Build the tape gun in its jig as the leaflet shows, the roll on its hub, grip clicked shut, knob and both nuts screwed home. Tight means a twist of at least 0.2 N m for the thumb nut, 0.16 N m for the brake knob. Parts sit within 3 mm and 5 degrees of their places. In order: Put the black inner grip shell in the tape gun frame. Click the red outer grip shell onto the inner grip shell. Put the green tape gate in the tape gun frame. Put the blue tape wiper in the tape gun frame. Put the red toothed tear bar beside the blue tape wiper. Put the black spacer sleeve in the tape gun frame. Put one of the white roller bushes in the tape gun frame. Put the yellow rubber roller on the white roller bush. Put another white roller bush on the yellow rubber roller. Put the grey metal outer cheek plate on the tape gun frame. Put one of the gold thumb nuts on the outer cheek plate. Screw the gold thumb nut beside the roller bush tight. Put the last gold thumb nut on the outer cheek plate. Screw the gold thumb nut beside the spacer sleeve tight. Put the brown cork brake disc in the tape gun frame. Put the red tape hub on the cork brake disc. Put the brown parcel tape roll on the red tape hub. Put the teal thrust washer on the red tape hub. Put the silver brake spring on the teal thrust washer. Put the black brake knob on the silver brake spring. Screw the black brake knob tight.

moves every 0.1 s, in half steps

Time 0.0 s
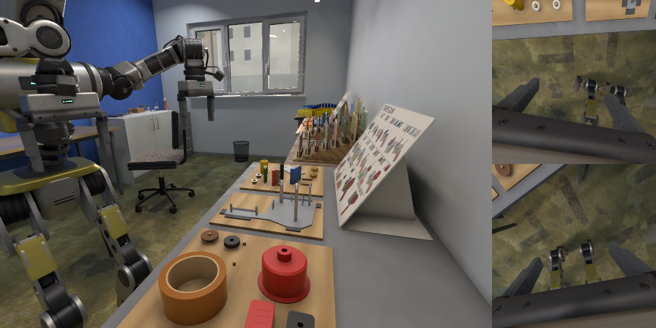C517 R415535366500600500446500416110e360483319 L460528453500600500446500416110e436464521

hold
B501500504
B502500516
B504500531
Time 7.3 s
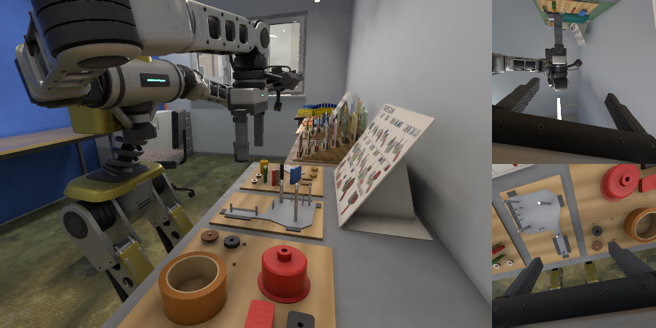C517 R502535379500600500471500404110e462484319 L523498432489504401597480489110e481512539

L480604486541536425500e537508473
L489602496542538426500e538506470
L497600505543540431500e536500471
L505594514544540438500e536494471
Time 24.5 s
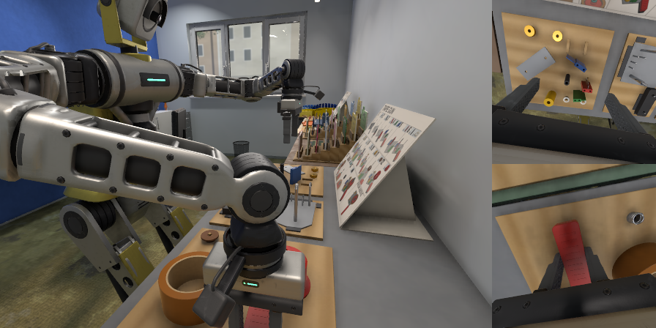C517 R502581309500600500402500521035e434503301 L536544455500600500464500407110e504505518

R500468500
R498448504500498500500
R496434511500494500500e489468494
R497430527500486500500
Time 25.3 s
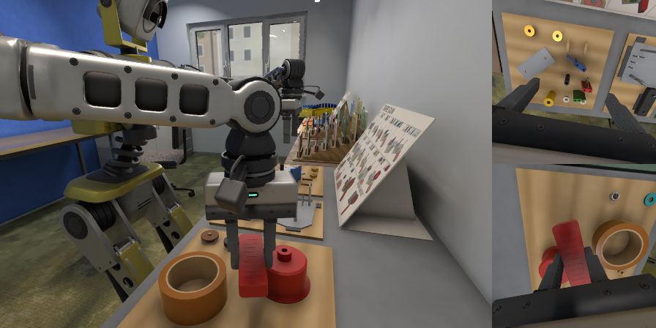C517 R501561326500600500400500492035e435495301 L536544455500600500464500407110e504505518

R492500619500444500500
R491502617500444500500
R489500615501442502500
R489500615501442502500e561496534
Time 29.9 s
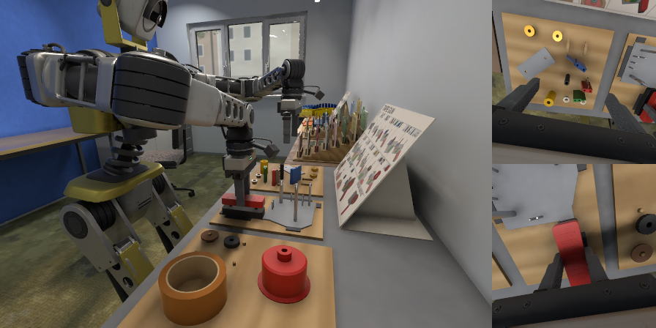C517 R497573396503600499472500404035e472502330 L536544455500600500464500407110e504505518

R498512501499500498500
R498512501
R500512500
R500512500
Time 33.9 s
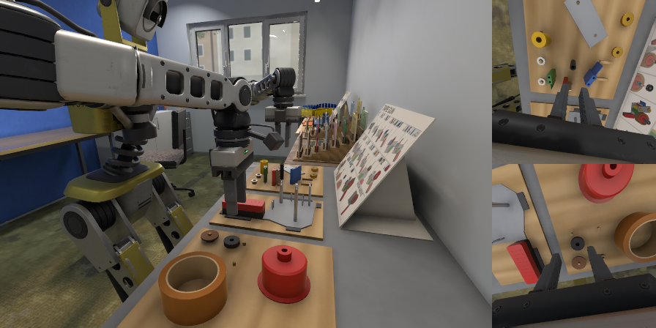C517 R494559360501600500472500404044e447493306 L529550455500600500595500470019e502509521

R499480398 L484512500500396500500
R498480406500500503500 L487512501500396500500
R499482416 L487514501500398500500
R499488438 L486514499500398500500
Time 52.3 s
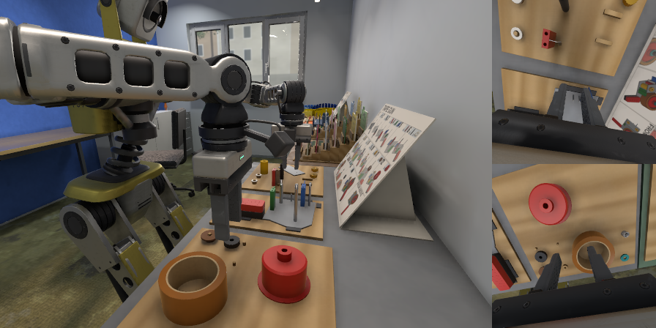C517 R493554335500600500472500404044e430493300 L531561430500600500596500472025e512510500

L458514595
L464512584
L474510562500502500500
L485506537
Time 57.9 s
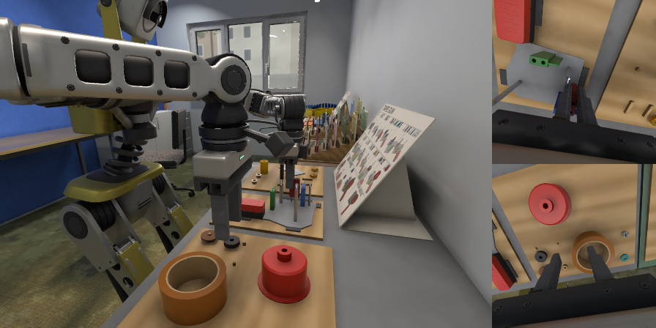C517 R493554335500600500472500404044e430493300 L529570413501600500528500596010e513518484

L501522502
L501518502
hold
hold
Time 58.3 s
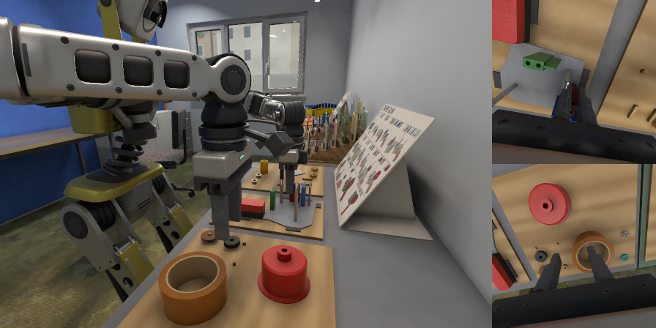C517 R493554335500600500472500404044e430493300 L529573413501600500528500596010e513519484

L500504500500500500514
L500504500500500500509
hold
hold
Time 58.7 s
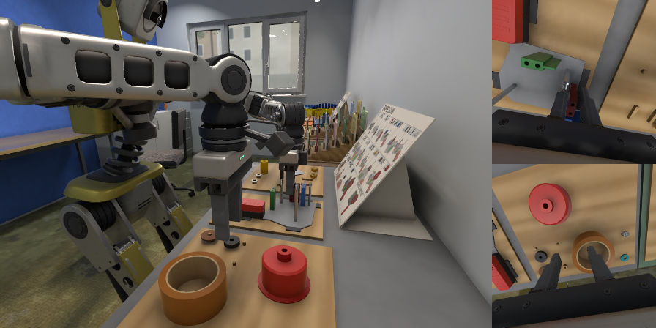C517 R493554335500600500472500404044e430493300 L529574413501600500528500596019e512519484

hold
hold
L500486500
L500470500
L500452500
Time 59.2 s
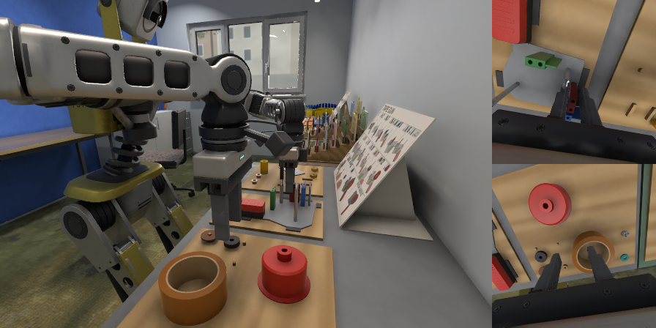C517 R493554335500600500472500404044e430493300 L529571413501600500528500596019e513518484

L500440500500502500509
L499446508501518502500
L501462520501538502500
L502480536500562500500
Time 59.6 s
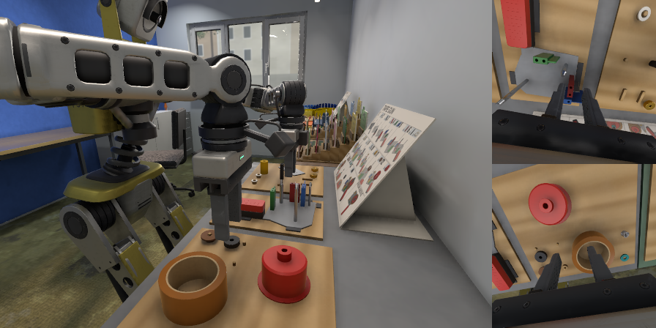C517 R493554334500600500472500404044e430493300 L530560415501600500541500591028e514513486

L499496551500584500500
L499504557500594500500
L500506555500596500500
L500506555501596502500
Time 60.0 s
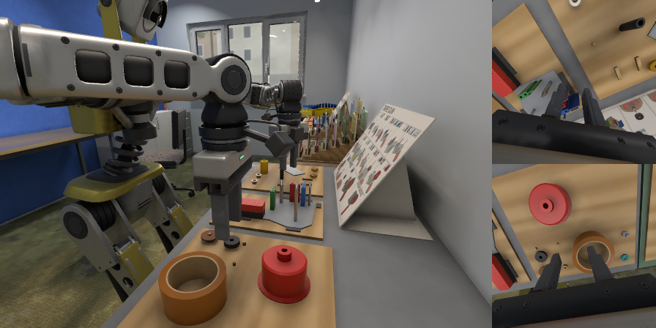C517 R493554335500600500472500404044e430493300 L530560426501600499585500553028e512511497

L502506557501596502500
L502506557500596500500
L500506555500596500500
L500506555500596500500
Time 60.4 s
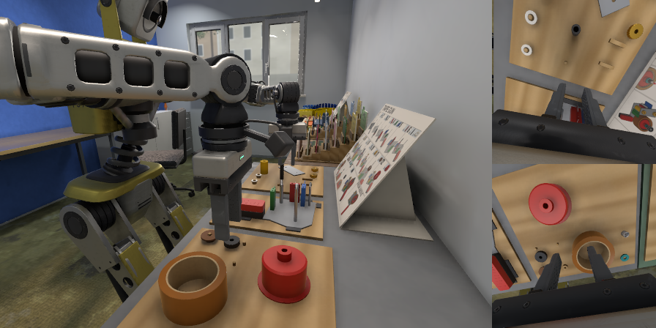C517 R493554335500600500472500404044e430493300 L530561440500600500597500474028e509509509

L499506557500596500500e477486547
L499506557501596502500e477484544
L499504554500594500500
L498506552500592500500
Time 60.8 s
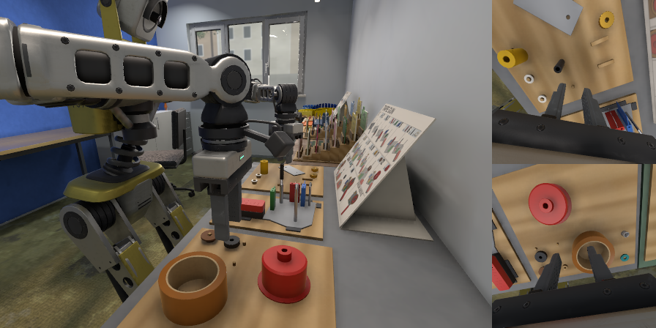C517 R493554334500600500472500404044e430493300 L530562452500600499555500416028e503506519

L499506551500584500500
L499506538500564500500
L501506523502540499500
L502504511502518499500
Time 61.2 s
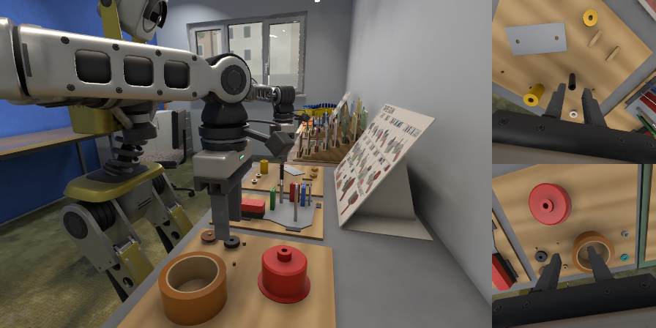C517 R493554335500600500472500404044e430493300 L530564460500600500509500400028e499505525

L500500503501506502500
L500500500
hold
L500502500
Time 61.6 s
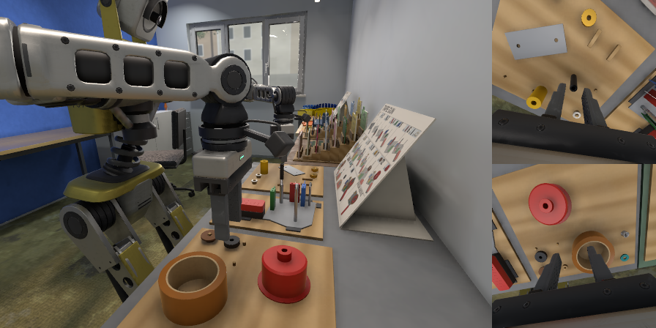C517 R493554334500600500472500404044e430493300 L530564461500600500506500400028e499505525

L499512498
L499524498
L499534498
L498538501
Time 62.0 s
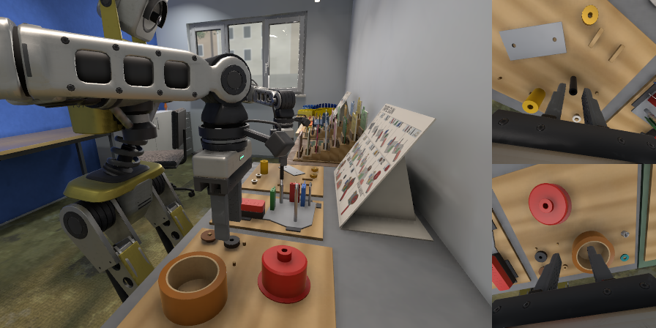C517 R493554335500600500472500404044e430493300 L530568460500600500507500400028e499507525

L498530501
L500520500
hold
hold
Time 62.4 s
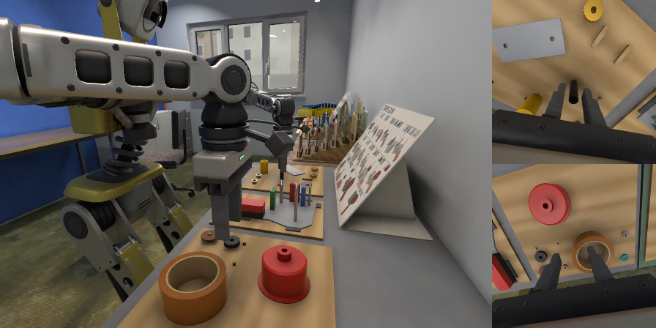C517 R493554335500600500472500404044e430493300 L530573461500600500507500400028e499509525

L500500500499500498472
hold
hold
hold
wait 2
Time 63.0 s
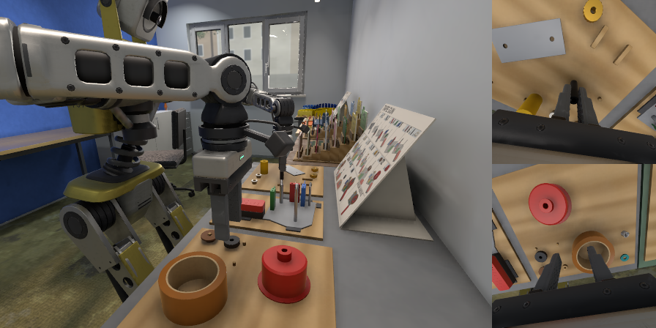C517 R493554335500600500472500404044e430493300 L530573461500600500507500400012e498509525

L501486502
L503468497
L506454476500504500500
L510448454501508502500
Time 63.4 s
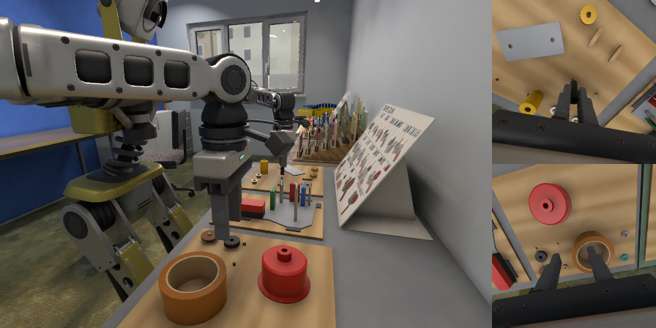C517 R493554335500600500472500404044e430493300 L531567459500600499505499400012e500507524

L519454425501512502500
L527462403500516500500e554488419
L527468391500520500500
L526468390499520498500
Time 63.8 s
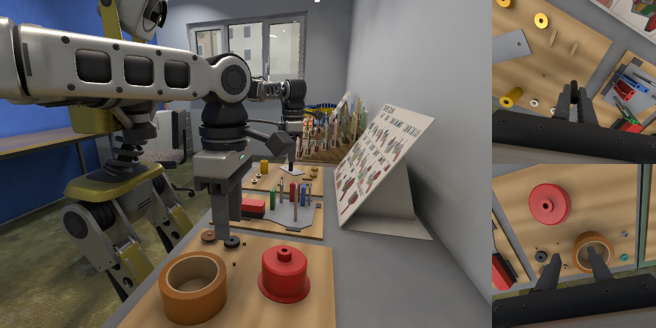C517 R493554334500600500472500404044e430492300 L535558439499600500493500400012e510505506

R500500500 L523470390499520498500
L523468392499520498500
L521472402500518500500
L519480415499516498500
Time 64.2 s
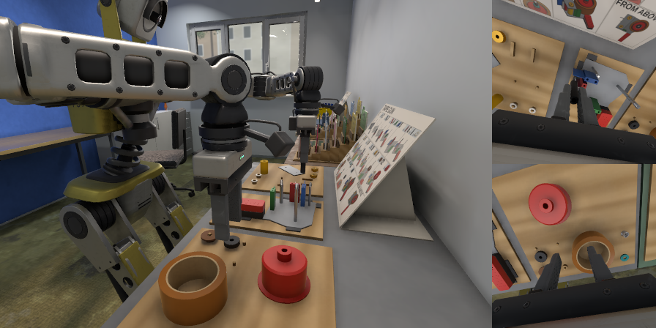C517 R493554334500600500472500404044e430493300 L540551415499600500479500402012e516502483

L514494437499512498500
L510508460499508498500
L507516481
L503514495
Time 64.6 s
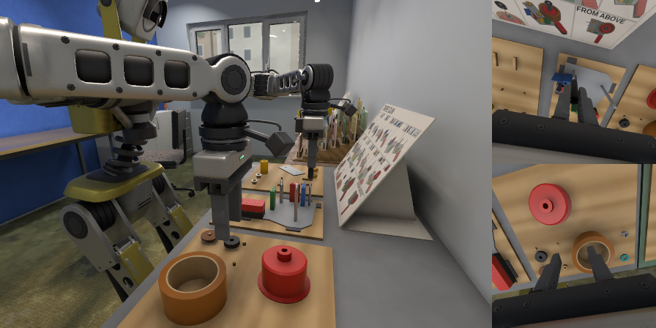C517 R493554334500600500472500404044e430493300 L542552405500600500472500404012e516502473

L501508502
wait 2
L500500500
hold
L500504500
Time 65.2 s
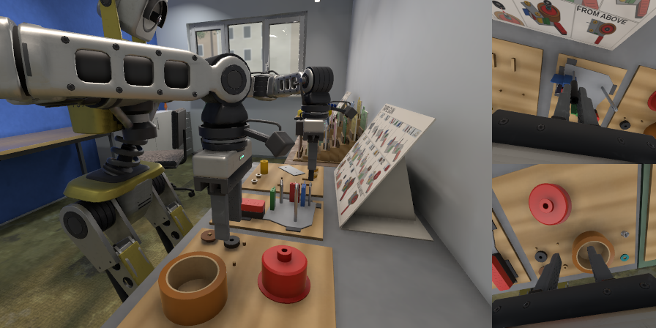C517 R493554335500600500472500404044e430493300 L542553405500600499473499404012e516502473

L499508498502500499500
L499512498
L499512498
L500512500
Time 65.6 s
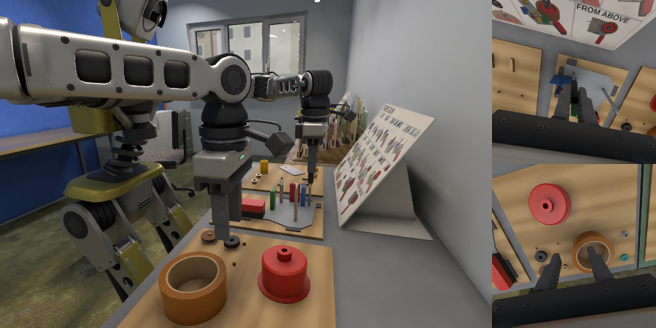C517 R493554334500600500472500404044e430493300 L542555405500600500473500404012e516503473

L500512500
hold
hold
hold
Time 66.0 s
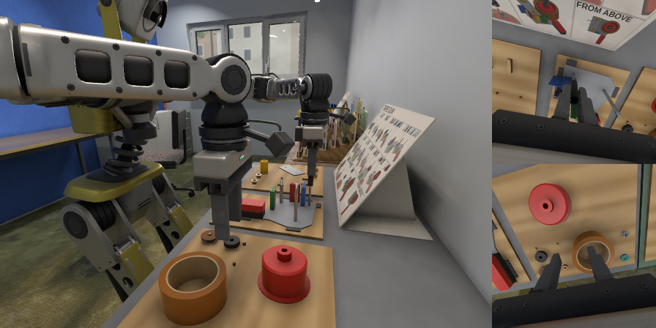C517 R493554334500600500472500404044e430493300 L542557405500600500473500404012e516504473

L500512500
L500528500
L500544500
L498550501
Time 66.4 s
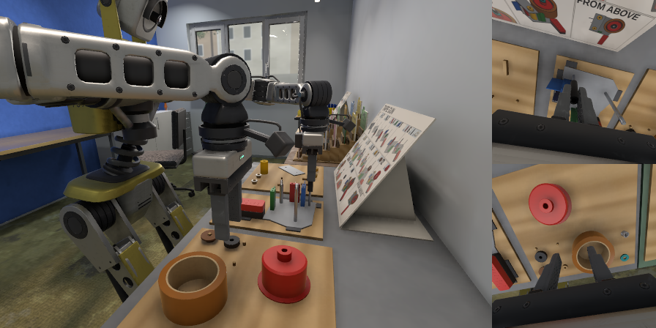C517 R493554334500600500472500404044e430493300 L542561405501600500473500404012e516506472

L498548501
L500540500
L500528500
L501516502
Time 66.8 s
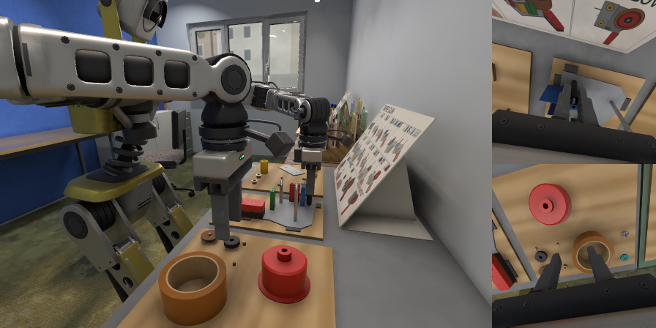C517 R493554334500600500472500404044e430493300 L542571405500600500473500404012e515510472

L501508502
hold
L500502500
hold
L500502500500500500514
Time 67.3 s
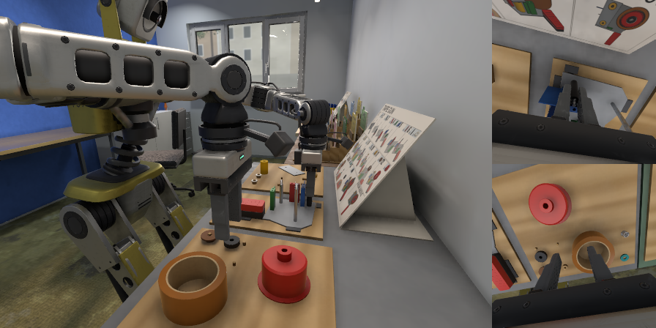C517 R493554335500600500472500404044e430493300 L542572406500600500473500404012e515511472

L500502500500500500510
hold
hold
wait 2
L500484500
